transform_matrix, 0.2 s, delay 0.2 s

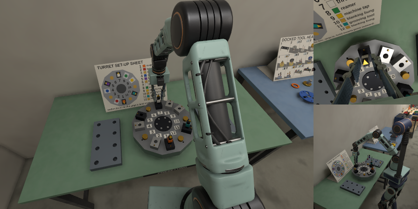R 566 147 130, 0 0 -100, 23 -97 0, 32. Base. Camera -2 138 723, 65 2 -76, 3 -100 0
matrix: 0.972 0.235 -0.003 0.566 0.235 -0.972 0.001 0.147 -0.003 -0.001 -1.000 0.130; gripper: 0.032
base: 0.000 0.000 0.000

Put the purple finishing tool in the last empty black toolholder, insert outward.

matrix: 0.972 0.235 -0.004 0.568 0.235 -0.972 -0.001 0.130 -0.004 0.000 -1.000 0.200; gripper: 0.035
